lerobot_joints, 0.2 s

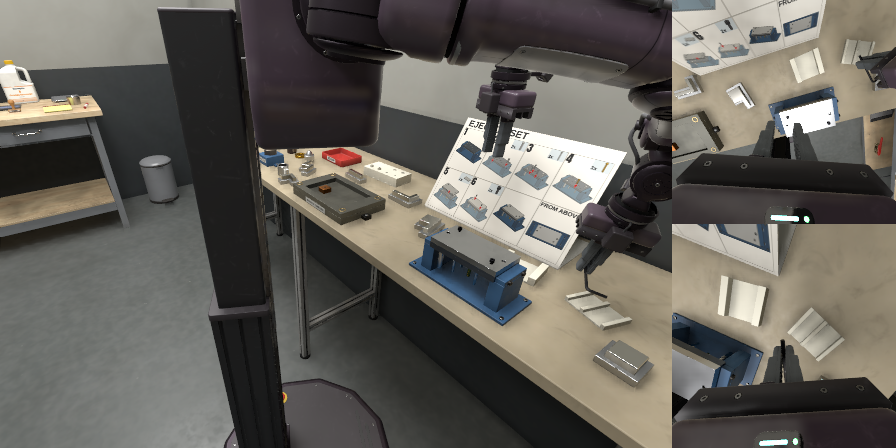R joints 82 21 -108 61 -63 13 -101, 567 -114 102, -6 19 -98, 80 -58 -16, 5. L joints 115 24 -112 110 -71 17 0, 432 70 286, 0 0 -100, 11 -99 0, 26. Torso joints 916. Base. Camera -7 -592 510, 13 86 -49, 99 -15 1
{"right_j1.pos": 81.7, "right_j2.pos": 21.0, "right_j3.pos": -107.6, "right_j4.pos": 61.3, "right_j5.pos": -63.1, "right_j6.pos": 13.2, "right_j7.pos": -100.9, "right_grip.pos": 4, "left_j1.pos": 115.1, "left_j2.pos": 24.3, "left_j3.pos": -112.3, "left_j4.pos": 109.9, "left_j5.pos": -71.4, "left_j6.pos": 17.3, "left_j7.pos": 0.2, "left_grip.pos": 23, "t1.pos": 915.9, "forward.pos": 0.0, "left.pos": 0.0, "turn_left.pos": 0.0}

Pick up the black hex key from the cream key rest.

{"right_j1.pos": 80.9, "right_j2.pos": 23.2, "right_j3.pos": -104.2, "right_j4.pos": 63.1, "right_j5.pos": -64.4, "right_j6.pos": 13.2, "right_j7.pos": -93.7, "right_grip.pos": 0, "left_j1.pos": 114.9, "left_j2.pos": 23.2, "left_j3.pos": -112.0, "left_j4.pos": 108.7, "left_j5.pos": -71.5, "left_j6.pos": 17.6, "left_j7.pos": 0.0, "left_grip.pos": 23, "t1.pos": 915.9, "forward.pos": -0.1, "left.pos": -0.2, "turn_left.pos": 0.0}
